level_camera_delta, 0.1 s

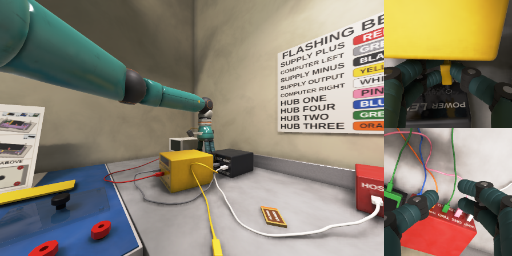R 361 -26 78, 0 100 0, -92 0 40, 21, tips 0 -19 146, 12 19 147, -12 19 147. L 54 139 537, 0 100 -4, -45 3 89, 5, tips 0 10 143, 12 -12 146, -12 -12 146. Base. Head 36 0. Camera 187, 0 0 100, 100 0 0

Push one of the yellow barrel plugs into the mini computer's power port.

R500500500500500500501t500500500i500500500m500500500 L501498502500500500495t500486493i500513494m500513495 B500500500 E500500
